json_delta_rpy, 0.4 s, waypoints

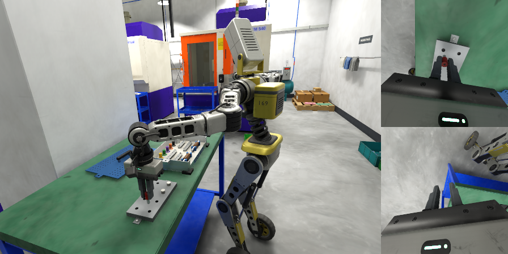R 300 -385 147, 0 0 -100, -68 73 0, 24. L 79 729 78, 1 1 -100, 95 32 1, 14. Base. Camera -376 1051 478, 60 -74 -32, -79 -61 -5

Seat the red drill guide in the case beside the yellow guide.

{"right": {"position": {"x": -0.1, "y": -0.2, "z": -0.1}}, "left": {"position": {"x": 60.8, "y": -66.8, "z": 55.9}, "rotation": {"roll": 0.4, "pitch": -1.6, "yaw": 0.0}, "grip": 0.00}}
